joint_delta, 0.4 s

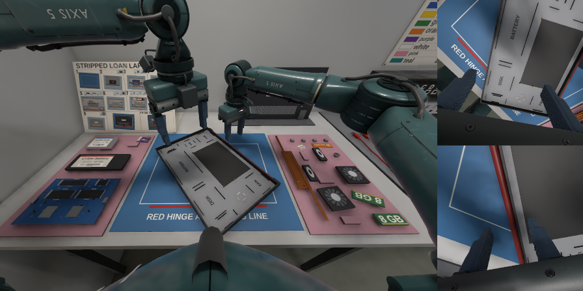R joints 97 18 -94 71 -83 91 -162, 544 -78 78, 0 -1 -100, -58 81 -1, 49. L joints 123 25 -99 100 -60 91 -70, 404 64 199, 0 0 -100, 61 -79 0, 90. Torso joints 249. Base. Head -2 41. Camera 114 -3 403, 75 -3 -66, -4 -100 0

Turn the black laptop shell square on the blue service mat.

R484480493490490482510478 L524512439547509436812489 T501 B500500500
